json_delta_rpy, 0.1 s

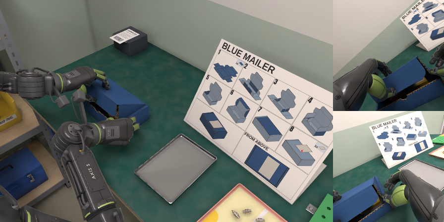R 488 -61 877, 62 48 -62, 61 -79 -1, 15, tips 17 33 124, 24 63 125, 6 62 125, -10 40 66, -22 39 60. L 513 69 916, 47 -5 -88, -88 11 -47, 39, tips 14 -19 124, 24 -73 125, 6 -73 126, -10 -40 66, -22 -39 59. Base. Camera 84 -545 1506, 57 45 -69, 61 -79 0

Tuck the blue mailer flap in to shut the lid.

{"right": {"grip": 0.26, "thumb": {"thumb_x": -1.0, "thumb_y": -0.5, "thumb_z": -0.4}}, "left": {"grip": 0.24, "thumb": {"thumb_x": 0.1, "thumb_y": -3.0, "thumb_z": -0.3}, "index": {"index_x": 0.1, "index_y": 2.4, "index_z": -0.5}, "middle": {"middle_x": 0.0, "middle_y": 1.4, "middle_z": 0.0}, "ring": {"ring_x": 0.0, "ring_y": 0.1, "ring_z": -2.2}}}
